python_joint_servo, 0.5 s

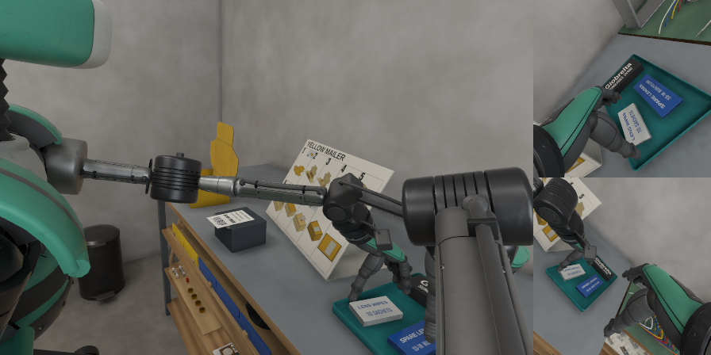R joints 74 93 -51 122 79 -49 23, 527 -333 988, 26 6 -97, 94 20 26, 96, tips 15 -12 123, 21 105 124, 4 106 125, -12 107 122, -27 104 103. L joints 90 -12 -76 47 45 -66 44, 642 -173 842, -1 1 -100, -95 30 1, 96, tips 15 12 123, 21 -106 124, 4 -106 125, -13 -107 122, -27 -103 103. Torso joints 173. Base. Camera 164 -464 1224, 54 79 -29, 83 -55 4
right.servo_j([1.299, 1.630, -0.893, 2.125, 1.383, -0.852, 0.401])
right.gripper.move(0.096)
right.move_thumb(0.015, -0.012, 0.123)
right.move_index(0.021, 0.105, 0.124)
right.move_middle(0.004, 0.106, 0.125)
right.move_ring(-0.012, 0.107, 0.122)
right.move_little(-0.027, 0.104, 0.103)
left.servo_j([1.570, -0.213, -1.331, 0.815, 0.791, -1.145, 0.765])
left.gripper.move(0.096)
left.move_thumb(0.015, 0.012, 0.123)
left.move_index(0.021, -0.106, 0.124)
left.move_middle(0.004, -0.106, 0.125)
left.move_ring(-0.013, -0.107, 0.122)
left.move_little(-0.027, -0.103, 0.103)
torso.move(0.173)
base.move(0.000, 0.000, 0.000)

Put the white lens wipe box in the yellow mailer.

right.servo_j([1.298, 1.630, -0.895, 2.124, 1.382, -0.849, 0.402])
right.move_little(-0.028, 0.104, 0.103)
left.servo_j([1.573, -0.209, -1.368, 0.807, 0.814, -1.112, 0.779])
left.move_little(-0.028, -0.105, 0.102)
